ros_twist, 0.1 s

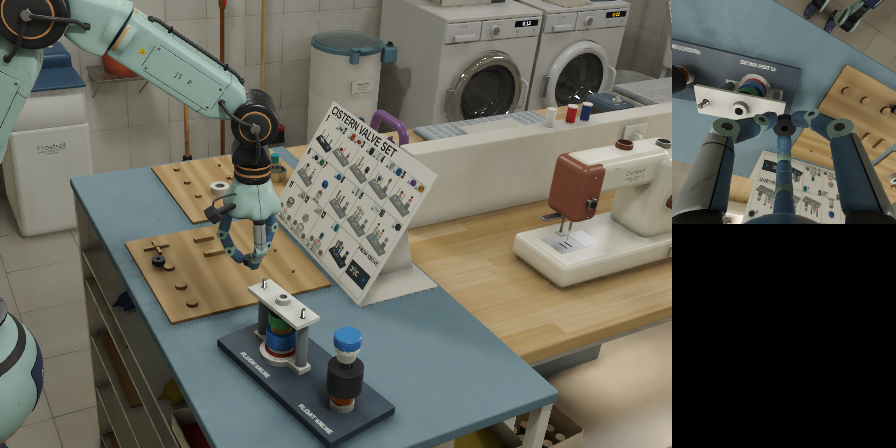R 440 -109 192, 0 0 -100, 1 100 0, 21, tips 0 -17 146, 16 9 146, -17 10 146. Base. Camera 73 -1218 902, 37 79 -48, 92 -39 6

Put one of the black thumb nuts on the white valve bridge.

twist: {linear: {x: 0.037, y: -0.078, z: 0.003}, angular: {x: 0.00, y: -0.03, z: 0.50}}
gripper: {position: 0.006}
thumb: {thumb_x: 0.000, thumb_y: 0.000, thumb_z: 0.000}
index: {index_x: 0.000, index_y: 0.000, index_z: 0.000}
middle: {middle_x: 0.000, middle_y: 0.000, middle_z: 0.000}
cmd_vel: {linear: {x: 0.000, y: 0.000}, angular: {z: 0.00}}
